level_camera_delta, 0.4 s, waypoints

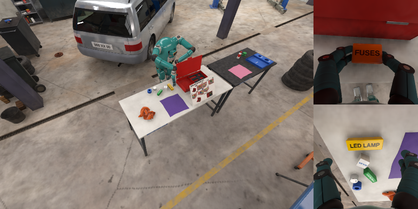R 193 1379 1476, -12 99 -7, 47 0 -88, 126, tips 0 -87 138, 12 86 140, -12 86 140. L 377 1468 1709, 32 75 -58, -88 0 -48, 61, tips 0 42 145, 12 -35 146, -12 -35 146. Base. Camera 1495, -1 79 61, 100 1 0

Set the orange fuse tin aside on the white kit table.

R500500500 L518469518500500500485t500483498i500515498m500515498 B500500500
